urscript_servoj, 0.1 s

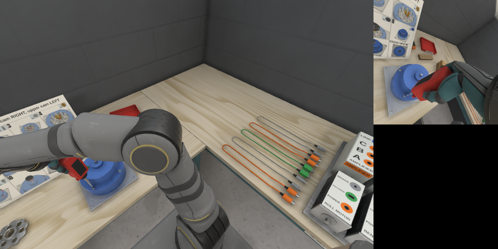R joints -3 18 47 91 -48 89 111, 431 187 228, -1 1 -100, 56 -83 -1, 36, tips 15 15 104, 20 63 105, 6 63 105. Torso joints 515. Base. Camera -1 105 670, 52 -47 -71, -67 -75 0
servoj([-0.0445, 0.3219, 0.8164, 1.5863, -0.8392, 1.5558, 1.9427])
rq_move(143)
set_thumb([0.015, 0.015, 0.104])
set_index([0.020, 0.063, 0.105])
set_middle([0.006, 0.063, 0.105])
set_torso([0.515])
set_base([0.000, 0.000, 0.0000])

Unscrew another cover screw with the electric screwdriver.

servoj([-0.0468, 0.3281, 0.8137, 1.5982, -0.8430, 1.5456, 1.9533])
rq_move(189)
set_thumb([0.017, 0.051, 0.091])
set_index([0.019, 0.045, 0.100])
set_middle([0.005, 0.046, 0.099])
set_base([0.000, 0.000, 0.0001])
